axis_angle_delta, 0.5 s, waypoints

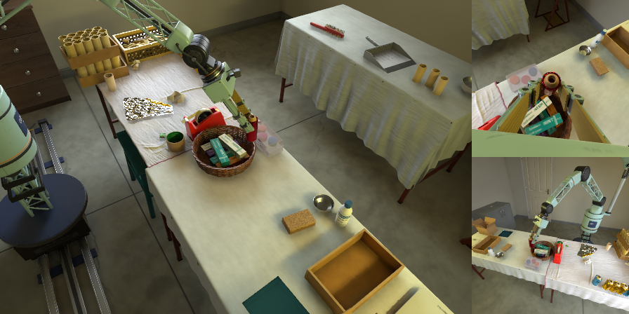R 927 -708 231, 42 -33 -85, -62 -78 0, 46. Base. Camera 364 -1513 1055, 37 59 -72, 85 -53 1

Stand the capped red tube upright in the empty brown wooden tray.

position: 0.0 0.0 -0.1; rotation: 0.77 0.23 0.59 0.7; gripper: 4.4
base: 0.0 -5.3 0.0
